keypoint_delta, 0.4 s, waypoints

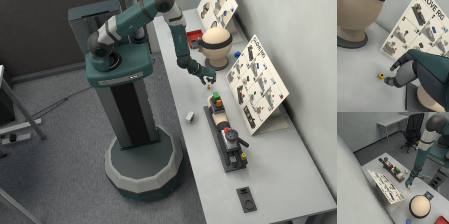R 46 1322 1246, 0 100 8, 100 0 3, 14, tips 15 26 125, 15 67 126, 6 43 74. Base. Camera 1383, -10 78 62, 99 13 0

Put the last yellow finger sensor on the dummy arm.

R501520509496501501505501502t500498500i500502500m500500499 B500500500
